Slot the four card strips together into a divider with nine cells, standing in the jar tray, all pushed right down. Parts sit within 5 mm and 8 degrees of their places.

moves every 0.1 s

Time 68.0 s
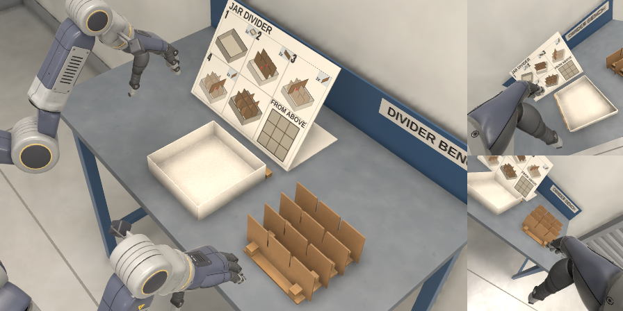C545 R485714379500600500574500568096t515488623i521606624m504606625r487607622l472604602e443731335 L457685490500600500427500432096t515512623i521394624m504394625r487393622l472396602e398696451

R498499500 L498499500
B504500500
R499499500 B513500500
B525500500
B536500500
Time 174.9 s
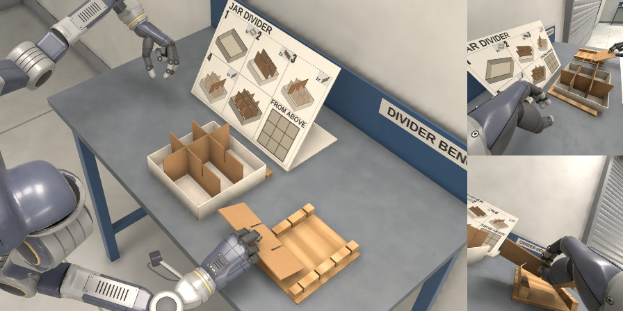C545 R509744426560550563548415521000t515540623i523555625m507555624r490542556l478542551e394735403 L450727551498585447400499501021t515471625i524435626m507435625r490459566l479461560e376702525

R499495499
hold
hold
R500500499
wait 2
R501497499499499500500
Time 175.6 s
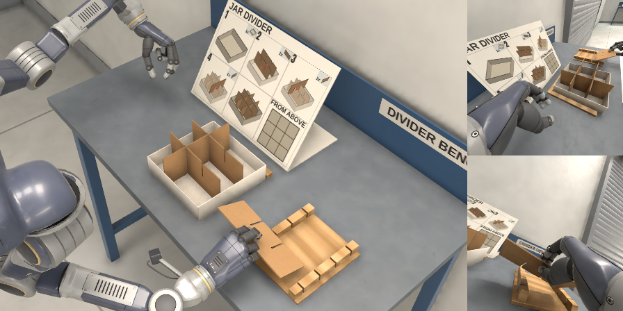C545 R509743426559550563548415521000t515540623i523555625m507555624r490542556l478542551e394735403 L450727551498585447400499501021t515471625i524435626m507435625r490459566l479461560e376702525

R502493500497498501500
R503489501495497503500
R503486501493496504500
R503484502491495504500
R504482503491494505500
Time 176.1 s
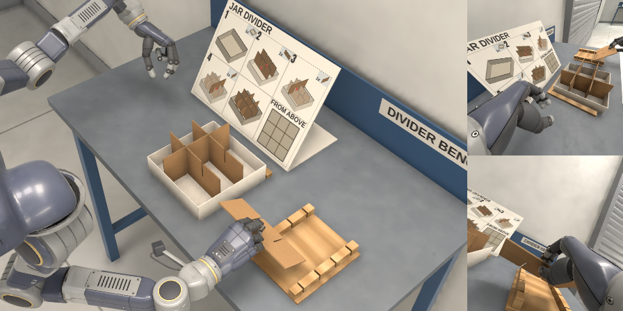C545 R510737427553559561551421533000t515540623i523555625m507555624r490542556l478542551e398739397 L450727551498585447400499501021t515471625i524435626m507435625r490459566l479461560e376702525

R505482503491494505500
R505482502490494505500t500503499m499496498r500501500
R504481502490494505500
R504481502491495505500
R504482502491495506500
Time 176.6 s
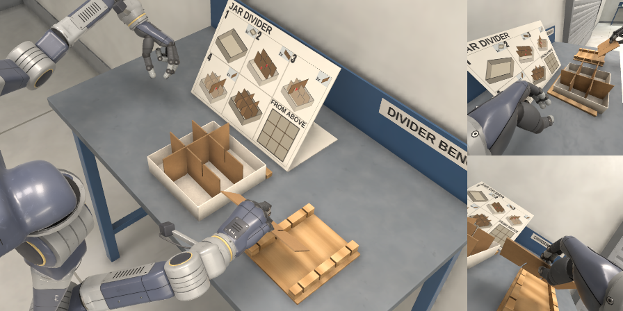C545 R513728429540574554553434552000t515539623i523554625m506554624r490543556l478542551e414745386 L451727551498585447400499501021t515471625i524435626m507435625r490459566l479461560e376702525

R504482503491494506500
R504482503491494505500
R504483503491495505500
R503484503491494504500
R501486506491493504500
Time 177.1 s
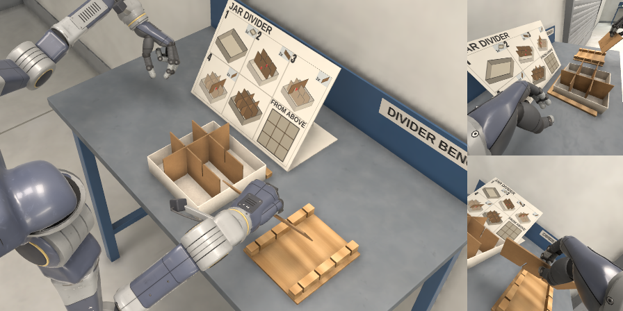C545 R515719431526586543553450569000t515539623i523554625m506554624r490543556l478542551e441745373 L451727551498585447400499501021t515471625i524435626m507435625r490459566l479461560e376702525

R499489509492492503500
R497491511494491502500 L499499499
R494493513495490501500e528488492
R493495515495489500500
R492496515495489500500
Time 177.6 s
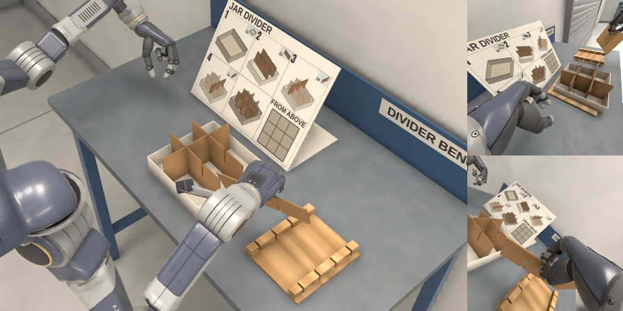C545 R513715437516592535541461583000t515539623i523554625m506554624r490543556l478542551e459739368 L451727551498585447400499501021t515471625i524435626m507435625r490459566l479461560e376702525

R492497515495489500500
R492497515495489500500
R493497516496489500500
R492497516496488500500t500504499m500498499
R492497515495488499500
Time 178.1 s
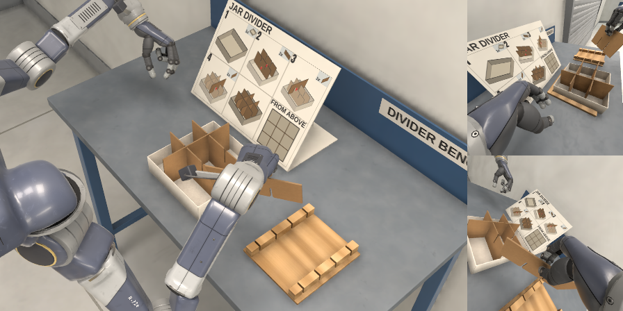C545 R509714446509595529522469593000t515539623i523554625m506554624r490543556l478542551e470733369 L451727551498585447400499501021t515471625i524435626m507435625r490459566l479461560e376702525

R492497516495489499500
R491497517496489500500
R491496516496489500500
R492496516495489500500
R492496516495489500500
